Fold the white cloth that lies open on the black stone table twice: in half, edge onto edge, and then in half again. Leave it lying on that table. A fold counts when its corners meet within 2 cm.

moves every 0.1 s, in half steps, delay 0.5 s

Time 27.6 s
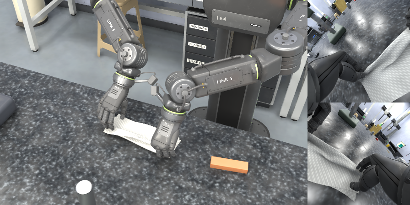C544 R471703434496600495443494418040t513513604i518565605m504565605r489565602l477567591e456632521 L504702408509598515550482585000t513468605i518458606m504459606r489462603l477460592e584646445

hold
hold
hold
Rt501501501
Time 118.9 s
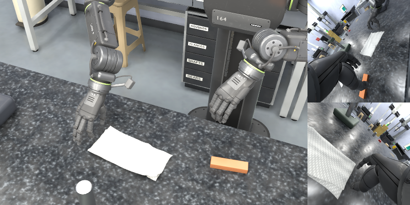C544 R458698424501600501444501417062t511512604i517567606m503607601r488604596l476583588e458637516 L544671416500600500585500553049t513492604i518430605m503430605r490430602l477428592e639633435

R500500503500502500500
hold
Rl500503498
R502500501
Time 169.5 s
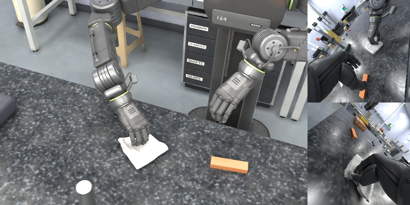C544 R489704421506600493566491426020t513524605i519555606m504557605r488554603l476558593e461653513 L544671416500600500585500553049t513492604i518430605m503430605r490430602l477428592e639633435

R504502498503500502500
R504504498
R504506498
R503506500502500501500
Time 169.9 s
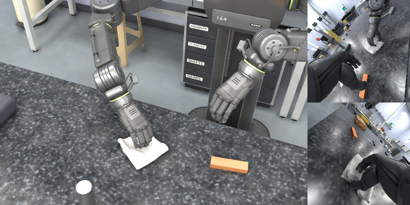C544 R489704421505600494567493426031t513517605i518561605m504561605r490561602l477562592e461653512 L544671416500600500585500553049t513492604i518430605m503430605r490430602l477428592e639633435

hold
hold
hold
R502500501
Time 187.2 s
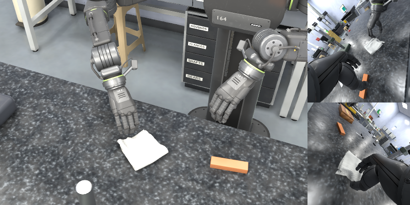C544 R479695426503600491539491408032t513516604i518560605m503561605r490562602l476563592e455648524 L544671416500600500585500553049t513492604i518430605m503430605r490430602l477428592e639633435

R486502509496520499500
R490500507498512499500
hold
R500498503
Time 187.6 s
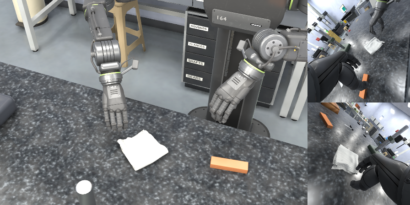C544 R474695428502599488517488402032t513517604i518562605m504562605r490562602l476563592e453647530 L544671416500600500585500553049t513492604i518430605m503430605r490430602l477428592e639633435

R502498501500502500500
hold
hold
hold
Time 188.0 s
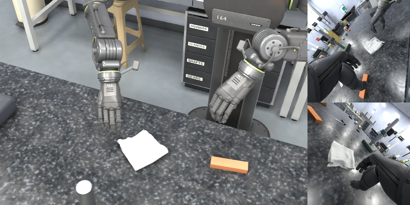C544 R471695430501599486506486401032t513517604i518562605m504562605r490562602l476563592e453647532 L544671416500600500585500553049t513492604i518430605m503430605r490430602l477428592e639633435

R507498497500508500500t500501500i500499500m500499500r500497500l500497500
R509498494503518500500t500505500i500497500
R515498489504530498500t500502500i500498500m500498500r500498500l500500499
R518498486506540499500t500502500i500498500m500499500r500499500l500499500
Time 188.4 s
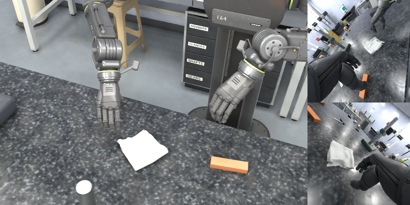C544 R471695430501599486505486401032t513517604i518562605m504562605r490562602l476563592e453648532 L544671416500600500585500553049t513492604i518430605m503430605r490430602l477428592e639633435

R522498484506546499500t500509498i500495499m500497499
R525498483506548499500t499500500i500499500m499500500
R526498484504550498500t500506499i500496499m500498500e518498449
R527498487504550498500t500496501i500501501
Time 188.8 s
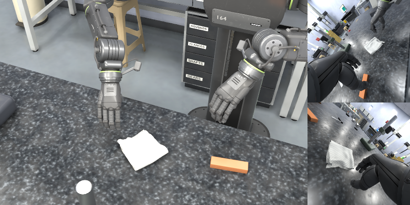C544 R472695429501599487497487401027t513520604i518559605m504561605r490559602l476561592e453648530 L544671416500600500585500553049t513492604i518430605m503430605r490430602l477428592e639633435

R527498490504550498500
R529498491504550498500
R530500492504550498500i500501500e528494441
R530502492506550499500e529484442
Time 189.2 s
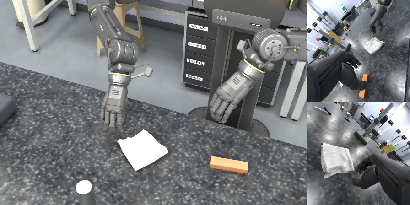C544 R475696426499600490472491404022t513524604i518557605m503559605r490559602l476560592e455648524 L544671416500600500585500553049t513492604i518430605m503430605r490430602l477428592e639633435

R529504494507550497500e534474436
R526508494507548497500e536470437
R522512496507544497500e534464443
R517510497504540498500e534458450 Le500502500
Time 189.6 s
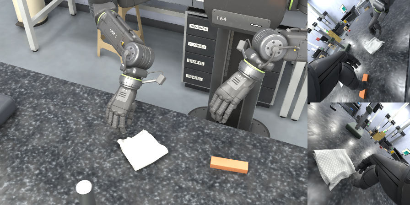C544 R479696424498600493447493416024t513521604i518558606m504558605r490559602l476560592e458648516 L544671416500600500585500553049t513492604i518430605m503430605r490430602l477428592e639633435

R510510500503532500500e531462458
R506508502503524500500e524466470
hold
R500502503500508500500
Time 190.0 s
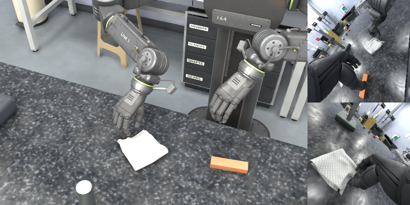C544 R483697423499600498426497432025t513521604i518558606m504558605r490559602l476560592e464644507 L544671416500600500585500553049t513492604i518430605m503430605r490430602l477428592e639633435

hold
hold
hold
hold
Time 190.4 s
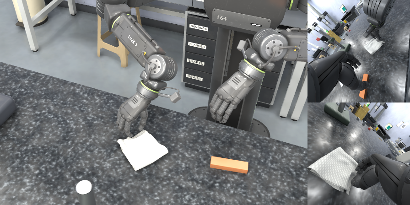C544 R485699423499600499417499444025t513521604i518558606m504558605r490559602l476560592e467638501 L544671416500600500585500553049t513492604i518430605m503430605r490430602l477428592e639633435

R502504501
R499514502500500503500
R499520502
R499520502498500503500
R500516503
R500512503
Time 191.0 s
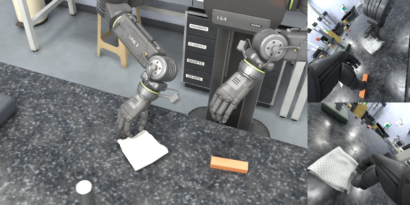C544 R485699423499600499416499446025t513521604i518558606m504558605r490559602l476560592e468638501 L544671416500600500585500553049t513492604i518430605m503430605r490430602l477428592e639633435

R500508503
R500508503
R500506503
R500506503
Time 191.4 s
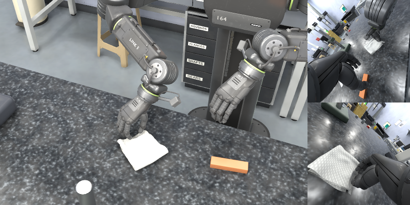C544 R485702423498600499416498446025t513521604i518558606m504558605r490559602l476560592e468639501 L544671416500600500585500553049t513492604i518430605m503430605r490430602l477428592e639633435

R499506502
R499506502
R500506500
R502506501
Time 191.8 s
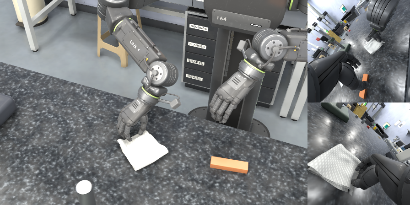C544 R484704423497600498416497446025t513521604i518558606m504558605r490559602l476560592e468640501 L544671416500600500585500553049t513492604i518430605m503430605r490430602l477428592e639633435

hold
R500506503
hold
hold
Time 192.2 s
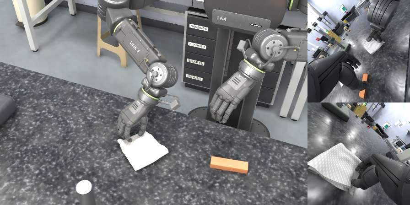C544 R484705423497600498416497446024t513521604i518558605m504558605r490559602l476560592e468641501 L544671416500600500585500553049t513492604i518430605m503430605r490430602l477428592e639633435

Rt500505500i500495500m500496500r500496500l501495500
hold
R499504502i500494500m500496500r500495500l500494499
Rt500504500i500494500m500496500r500495500l500494499
Rt500504500i500494500m500496500l500495500
Rt500504500i500494499m500496500r500495500l500495500
Rt500504500i500493499m500496500r500495500l500495500
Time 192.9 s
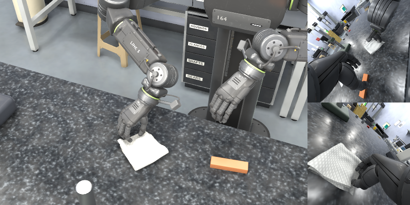C544 R484705423497600498416497446021t513523604i518557606m504556605r490557602l477558592e468641501 L544671416500600500585500553049t513492604i518430605m503430605r490430602l477428592e639633435

Rt500504500i500494500m500496500r500495500l500495500
Rt500505500m500496500r500495500l500495500
Rt500505500i500494500m500496501r500495500l500495500
Rt500506500i500499499m500496500r500495500l500495500
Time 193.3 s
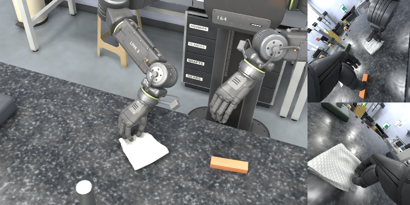C544 R484704423497600498416496446011t513528604i518551606m504551605r490551602l477551592e468641501 L544671416500600500585500553049t513492604i518430605m503430605r490430602l477428592e639633435

Rt500507500m500495500r500495500l500496500
Rt500508499m500494499r500495500
Rt500504498m500494499
Rt500508498i499496499m500498499
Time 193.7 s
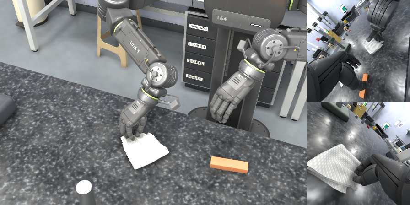C544 R484704423497600498416497446003t513531605i518547606m504546605r490545602l476545592e468641501 L544671416500600500585500553049t513492604i518430605m503430605r490430602l477428592e639633435

Rt501514496i499492498m500497498
R500504503t501518495i499490498m500496498
Ri500491497
Rt502516495i500490497
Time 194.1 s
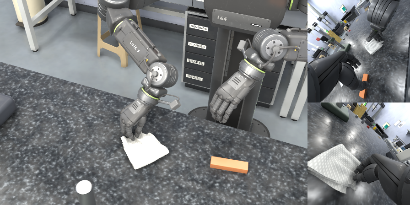C544 R484704423497600498416497446000t512533606i518548606m503543606r490539602l476540592e468641501 L545671416500600500585500553049t513492604i518430605m503430605r490430602l477428592e639633435

Rt502516494m501496498
Rt502515495
hold
hold
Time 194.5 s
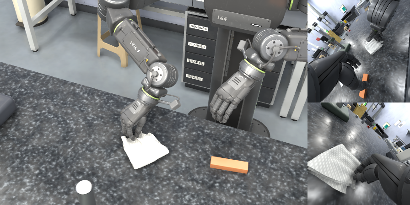C544 R484704423497600498416497446000t512535606i518547607m503542606r490538602l476540592e468641501 L545671416500600500585500553049t513492604i518430605m503430605r490430602l477428592e639633435

R502502501
R502496501t503518493i497487495m500496498e504488495 Le500502500
R502488501t503520492i497486495e505478496
R503480500t503521491i498485494e506470495
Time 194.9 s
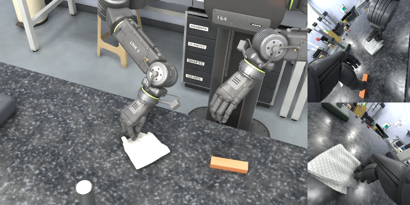C544 R484704423497600498416497446000t511538605i519547607m504540605r490538602l476540592e468641501 L544671416500600500585500553049t513492604i518430605m503430605r490430602l477428592e639633435

R504472498e509472491
R505466496m501495498e510470490
R506468495e510468493
R506472492t502514493e513474489
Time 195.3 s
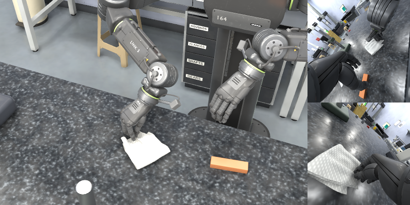C544 R484704423497600498416497446000t511539605i517547607m503539605r490538602l476540592e468639500 L544671416500600500585500553049t513492604i518430605m503430605r490430602l477428592e639633435

R505480494i497491496e511480491
Rt500495502i498500500m500501500r500501500e507492493
R503494500t500492502m500502500r500504500l501504500
hold
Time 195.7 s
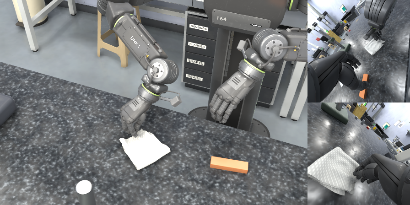C544 R485699422498600498416497446000t512545603i519542605m503540606r490538602l476540592e469634500 L544671416500600500585500553049t513492604i518430605m503430605r490430602l477428592e639633435

hold
Rt500494501i500499500l500501500
Rt500495500
Ri501499500
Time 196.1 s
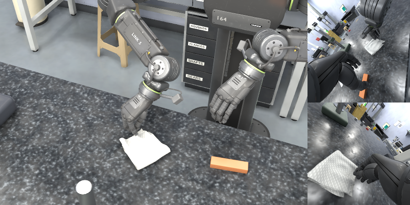C544 R485697421497600498416497446000t512544603i518543606m503541606r490539602l477541592e470632499 L544671416500600500585500553049t513492604i518430605m503430605r490430602l477428592e639633435

R499500502t499495500m500501500
hold
Rt499497500
Rt498497500m499501501
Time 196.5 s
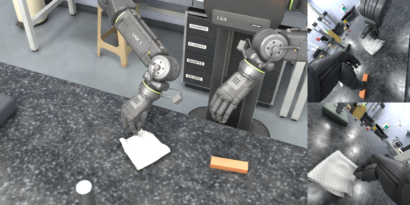C544 R486697421497600498416497446000t512543602i519543606m503541605r490542602l477544592e470632499 L544671416500600500585500553049t513492604i518430605m503430605r490430602l477428592e639633435

Ri501500500
Rt498497500i501501500
hold
Rt498497500i501504501
Rt497486503i502514503m500498495r500497498l500499500
Rt496471504i500533503m502492481r502489485l504493494
Rt498458503i498543499m502495467r503488468l508486479
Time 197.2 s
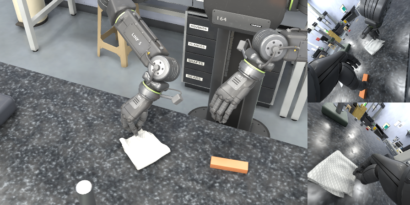C544 R485697421497600498416497446000t512541601i520542605m503540605r490542602l477544592e470632499 L544671416500600500585500553049t513492604i518430605m503430605r490430602l477428592e639633435

Rt497460500m501500465r502494462l506488465
Rt500473498i497522496m500505477r500503470l501497467
Rt501485497i497513496l499503480
Rt502492499i497508497r499502494l499503492
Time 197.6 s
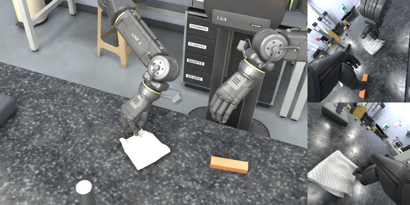C544 R485697421497600498416497446000t512540600i520543606m502539604r490542602l477544592e470632499 L544671416500600500585500553049t513492604i518430605m503430605r490430602l477428592e639633435

Rt502497499i497504498
Rt501508501i497498500r500500499l500500498
R501502506t501516502i498492501
R500504507501500498500t501518502i499489501e504490498
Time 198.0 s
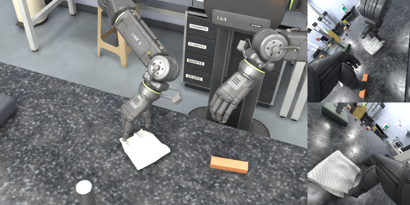C544 R485697421497600498416497446051t509496603i518582607m505536565r492531562l484530559e470632499 L544671416500600500585500553049t513492604i518430605m503430605r490430602l477428592e639633435

R499506509t501515501i500493500e504488498
R499506509t501511500i499497498e504486498
R499508509t500509500e504488498
R499508509t500507500e504490498
